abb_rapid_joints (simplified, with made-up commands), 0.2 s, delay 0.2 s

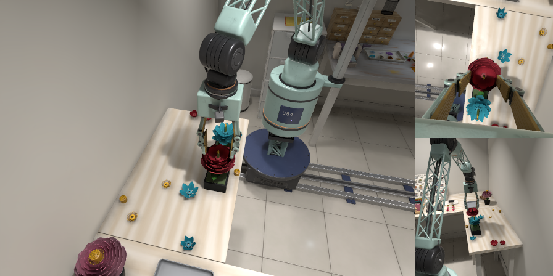R joints 24 31 100 0 49 -25, 727 -302 186, 0 0 -100, 2 -100 0, 83. Torso joints 21. Base. Camera 1278 -208 788, -69 -17 -70, -23 97 0
MoveAbsJ [23.5,31.4,100.0,0.1,48.7,-24.6], v10, fine, tool0;
g_MoveTo 82.6;
Set_torso [21.5];
Set_base [0.0,0.0,0.0];

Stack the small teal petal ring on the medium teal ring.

MoveAbsJ [24.3,31.9,96.2,0.1,51.7,-24.6], v150, fine, tool0;
g_MoveTo 85.5;
